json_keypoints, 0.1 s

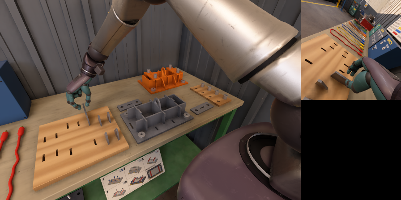R 616 284 83, 0 0 -100, -1 100 0, 17, tips 15 31 124, 24 63 125, 7 62 126, -10 40 66, -22 39 59. Base. Camera 60 273 434, 71 -42 -56, -50 -87 1
{"arm": {"points": [616.1, 284.8, 202.6, 616.0, 266.0, 82.6, 615.7, 302.9, 82.5], "thumb": [15.0, 30.6, 124.4], "index": [24.2, 62.7, 125.1], "middle": [6.6, 62.4, 125.6], "ring": [-9.7, 40.3, 65.7], "little": [-21.6, 39.2, 59.4]}, "base": [0.0, 0.0, 0.000]}

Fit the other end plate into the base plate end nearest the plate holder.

{"arm": {"points": [616.3, 284.6, 169.5, 616.2, 268.7, 49.5, 615.9, 300.1, 49.4], "thumb": [15.0, 33.6, 124.4], "index": [24.2, 59.7, 125.1], "middle": [6.6, 59.4, 125.6], "ring": [-9.7, 40.4, 65.5], "little": [-21.4, 39.3, 59.4]}, "base": [0.0, -0.1, 0.000]}
